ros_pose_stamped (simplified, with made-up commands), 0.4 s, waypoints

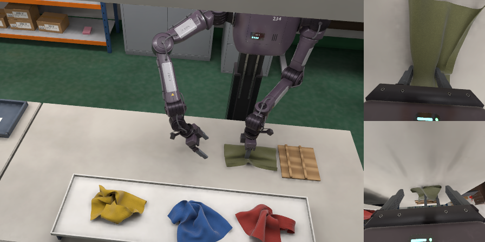R 462 -225 862, -1 67 -74, -100 -1 0, 110. L 432 -18 818, 1 0 -100, 100 2 1, 54. Base. Camera 1524 -283 2130, -69 -4 -72, -9 100 3
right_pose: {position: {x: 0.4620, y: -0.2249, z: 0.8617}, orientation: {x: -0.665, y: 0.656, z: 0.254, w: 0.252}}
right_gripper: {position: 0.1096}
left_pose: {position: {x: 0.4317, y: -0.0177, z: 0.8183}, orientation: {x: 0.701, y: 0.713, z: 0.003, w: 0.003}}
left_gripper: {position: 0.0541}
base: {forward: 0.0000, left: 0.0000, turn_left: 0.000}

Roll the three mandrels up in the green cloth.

right_pose: {position: {x: 0.4620, y: -0.2251, z: 0.8614}, orientation: {x: -0.665, y: 0.656, z: 0.254, w: 0.252}}
right_gripper: {position: 0.1100}
left_pose: {position: {x: 0.4303, y: -0.0169, z: 0.8265}, orientation: {x: 0.701, y: 0.713, z: 0.003, w: 0.003}}
left_gripper: {position: 0.0453}
base: {forward: 0.0001, left: 0.0000, turn_left: 0.000}
